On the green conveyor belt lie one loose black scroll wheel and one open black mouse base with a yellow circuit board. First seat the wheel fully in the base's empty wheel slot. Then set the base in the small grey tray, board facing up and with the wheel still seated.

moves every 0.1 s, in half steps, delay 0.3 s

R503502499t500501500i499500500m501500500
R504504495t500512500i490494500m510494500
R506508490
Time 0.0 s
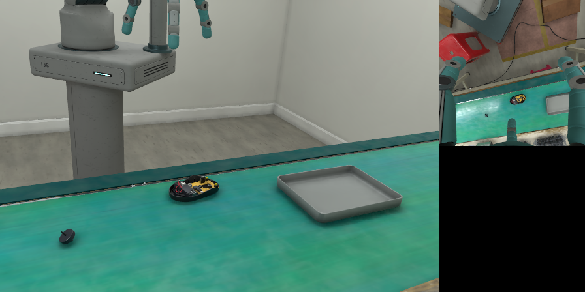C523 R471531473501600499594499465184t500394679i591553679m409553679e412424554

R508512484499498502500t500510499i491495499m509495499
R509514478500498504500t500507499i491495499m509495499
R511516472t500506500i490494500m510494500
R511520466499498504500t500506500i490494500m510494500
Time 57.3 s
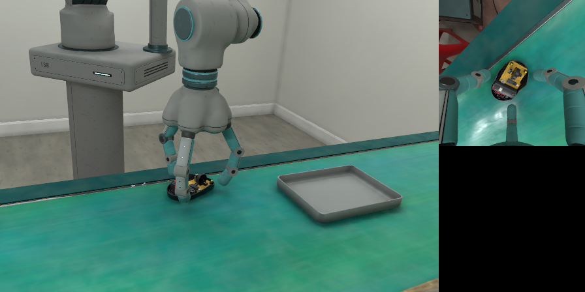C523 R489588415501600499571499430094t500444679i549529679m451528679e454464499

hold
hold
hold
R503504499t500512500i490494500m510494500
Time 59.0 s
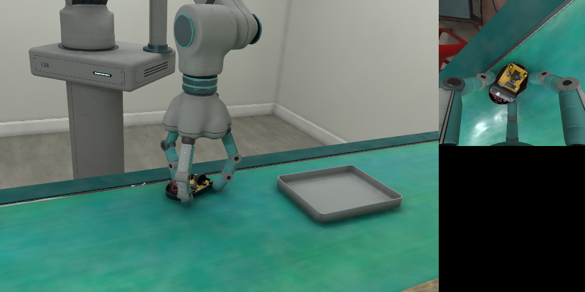C523 R489591415501600499571499430072t500453679i539524678m462523679e454466499

R503500499m502495499
R503496499
R503492499
R501490498
R501488496
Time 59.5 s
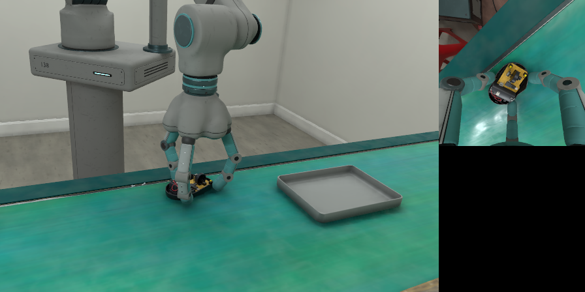C523 R489591415501600499571499430072t500453679i540523678m462523678e454466499

R503486497i496494499m502495499
R503484499
R502484501
R503488499
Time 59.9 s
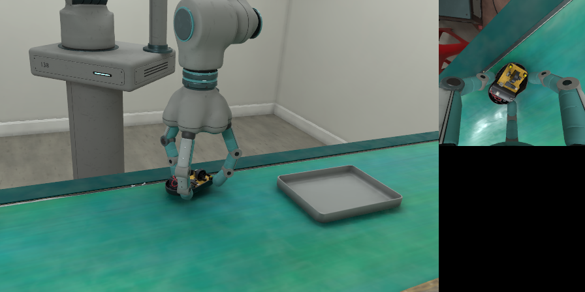C523 R489588415501600499571498430072t500453679i539523678m461522678e454464499

R503492499
hold
R503502499
hold
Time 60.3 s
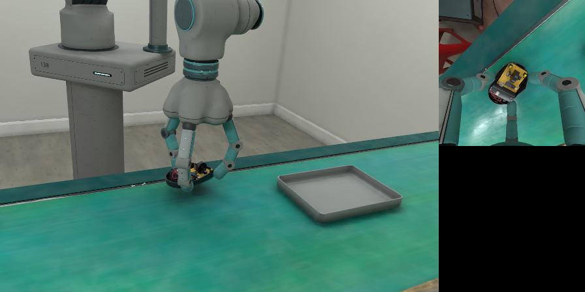C523 R489584415501600499571499430072t500453679i539523679m461522678e453462500

hold
R509500499
R517500500500498500500
R523498500500496500500
R527496502500496500500
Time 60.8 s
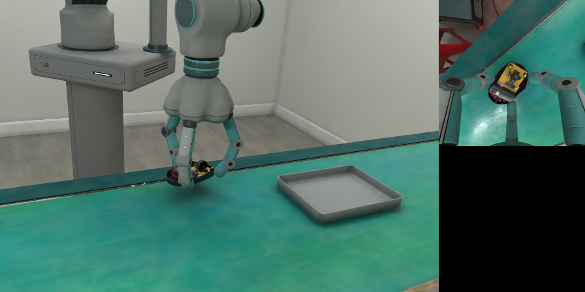C523 R490583415501600499571499430072t500453679i539523679m461522678e453462500

R536492501500494500500
R542492501498494499500
R544492502498494499500
R544494502498494499500
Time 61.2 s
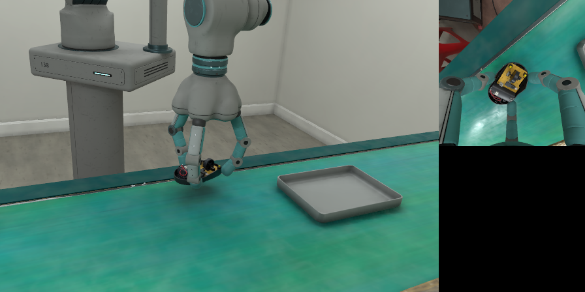C523 R494582415501600499573498432072t500453679i539523679m461522678e455463501

R545496505500494500500
R547494501499494497500
R545494500499494497500
R543496504500494500500
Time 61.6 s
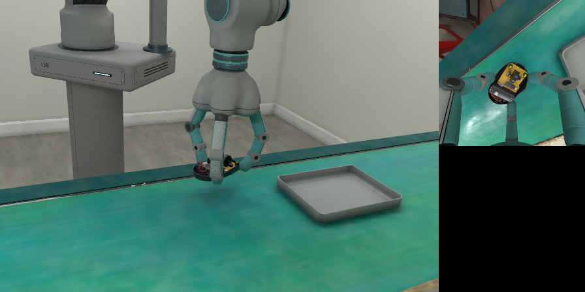C523 R503580416501600498576498435072t500453679i539523679m461522678e459465502

R544498502500494500500
R545500500499494497500
R547500501499492497500
R548502504498492499500
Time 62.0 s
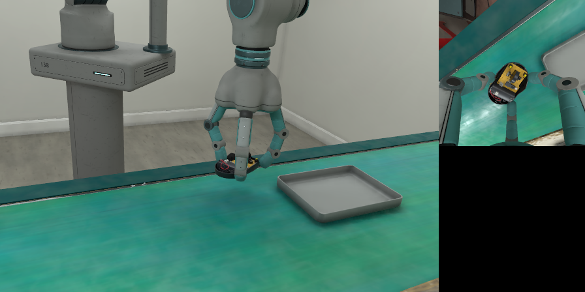C523 R513578416502600497579497439072t500453679i539523679m461522678e463468502

R546504503498494499500
R549502502499494497500
R547504501499494497500
R546506503498494499500
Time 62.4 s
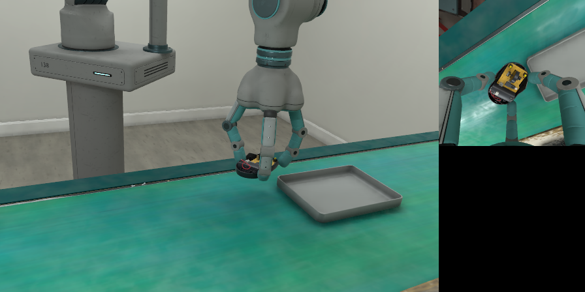C523 R523578417503600497582496443072t500453679i539523679m461522678e467473502

R547508501498494499500
R549510502498494499500
R547510501499494497500
R549510502499494497500
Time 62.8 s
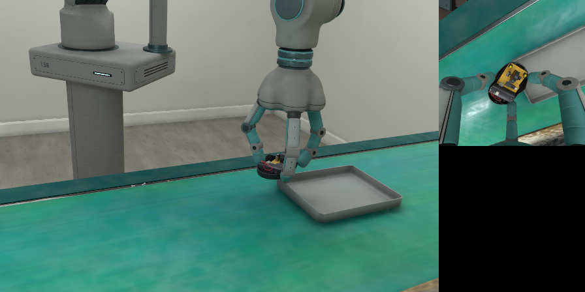C523 R533578417504600496585494447072t500453679i539523679m461522678e471479503

R547512501500494500500
R547512501500494500500
R544512498499494497500
R540512496499494497500
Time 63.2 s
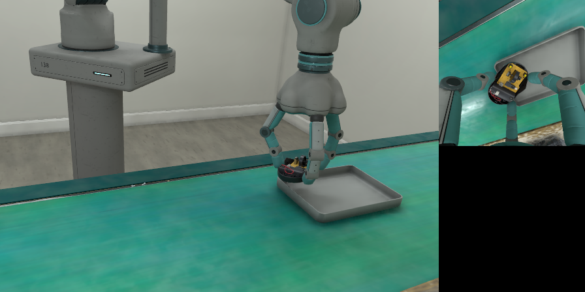C523 R543579418505600495587493451072t500453679i539523679m461522678e476488503

R531510497498496499500
R523508496
R515504495
R509504493
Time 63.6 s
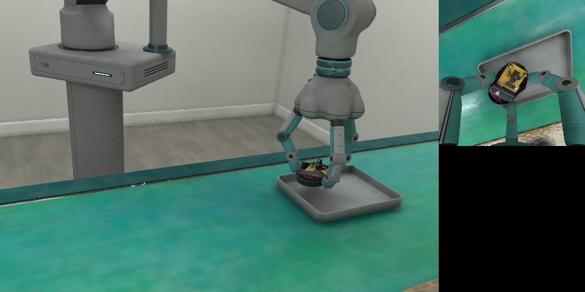C523 R551581418506600495589492455072t500453679i539523679m461522678e480501503

hold
hold
hold
hold
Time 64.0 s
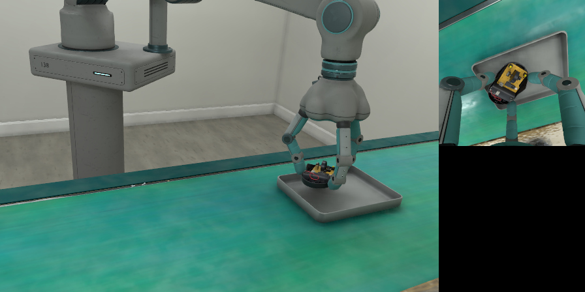C523 R553581419506600494589492456072t500453679i539523679m461522678e481505503

R509504493
R512504492
hold
hold
R507506492
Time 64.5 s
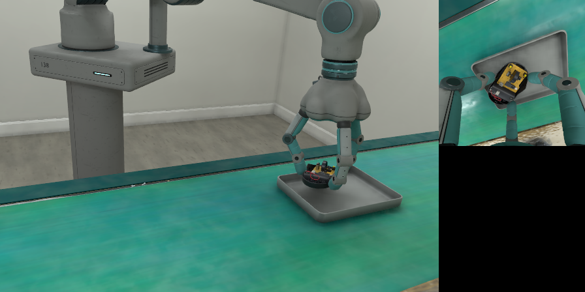C523 R554581418506600494589492456072t500453679i539523679m461522678e481506503

R507512492
R507516492
R509518493
R509518493
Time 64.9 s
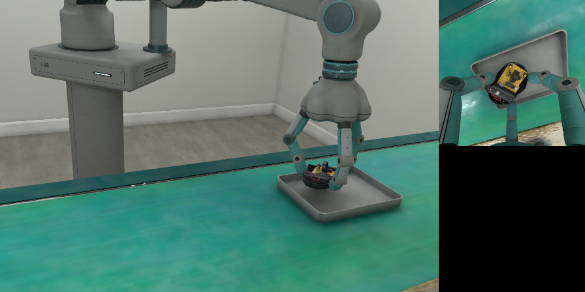C523 R554582418506600494589492456072t500453679i539523679m461522678e481508503

R509518493
R510514491
R507516492
R509516493
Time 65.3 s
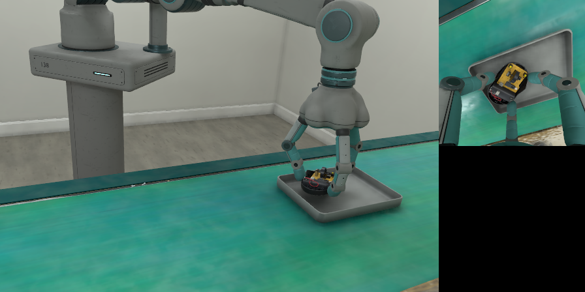C523 R554585418506600494589492456072t500453679i539523679m461522678e481510503

R509512493
R509514493
R510510491
R509512493
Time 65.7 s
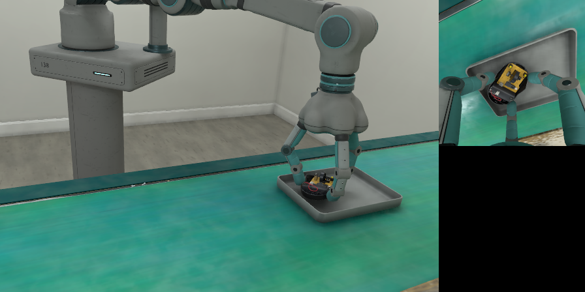C523 R554588418506600494589492456072t500453679i539523679m461522678e481512503

R509508493
hold
hold
R509506493
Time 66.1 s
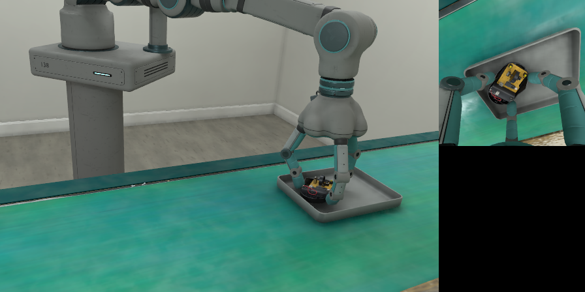C523 R554589418506600494589492456072t500453679i539523679m461522678e481513503

hold
R511508494
hold
hold
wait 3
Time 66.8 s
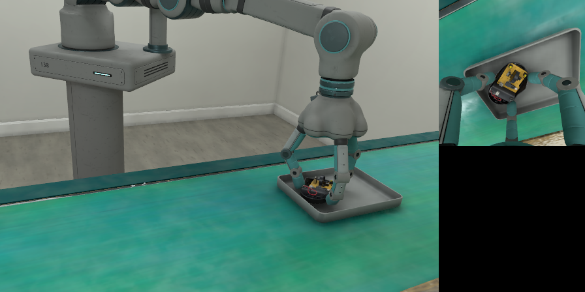C523 R554589418506600494589492456072t500453679i539523679m461522678e481514503

Rt500506499i498495499m501497500
Rt500502500i499499500m500499500
R510508491t500499500i501501500m499501500
Rt500498500i502501500m498501500
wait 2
Rt500496501i502500500m498501500
Rt500495501
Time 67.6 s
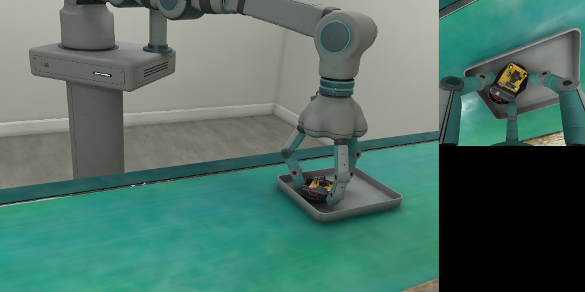C523 R554589418506600494589492456075t500452679i540525679m460524679e481514503

Rt500494501
hold
Rt500492500i504502500m497502500
Rt500492500
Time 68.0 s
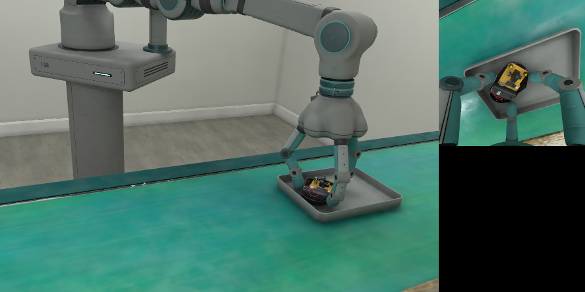C523 R554589418506600494589492456079t500451679i543525679m457525679e481514503

Rt500492500m497502500
hold
hold
Rt500498501
hold
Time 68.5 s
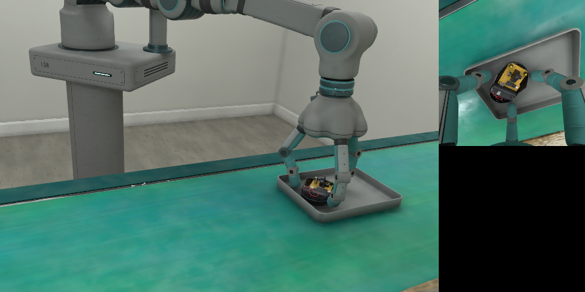C523 R554589418506600494589492456089t500443678i546527679m454527679e481514503

Rt500499501
Rt500500501
R512508492
R512502492
R512496492t500501500
R512486492
R512476492t500503499
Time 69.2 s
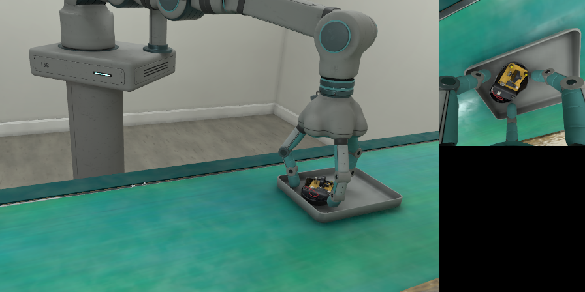C523 R553589418506600494589492456089t500443679i546527679m454527679e481515503

R510470491
R510464491
R507456492
R503456497
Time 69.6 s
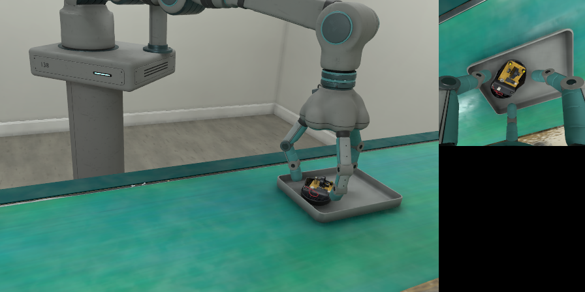C523 R554585418506600494589492456088t500445679i546527679m454527679e481512503

R501452503
R495450509
R485448516
R479450522
